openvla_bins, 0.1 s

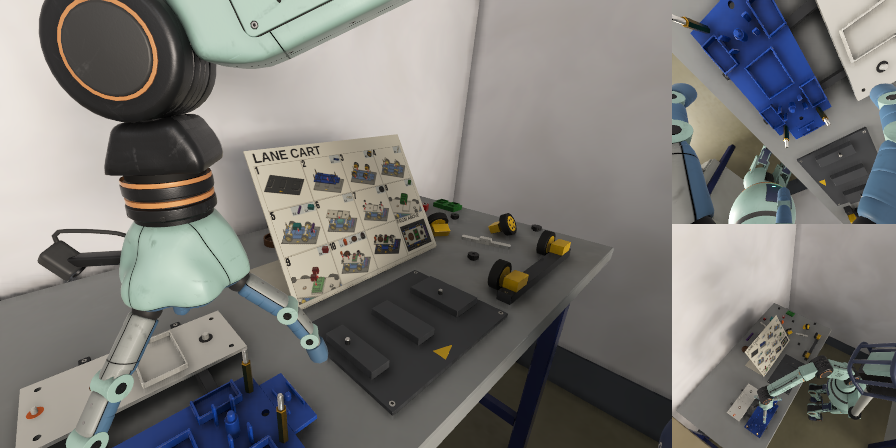R -116 130 298, 2 93 37, 42 -34 84, 142, tips 0 -100 135, 86 50 135, -86 50 135. Base. Camera 360, 0 -93 -37

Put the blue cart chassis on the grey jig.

113 136 119 127 148 136 255 128 128 128 128 128 128 128 128 128 128 128 128
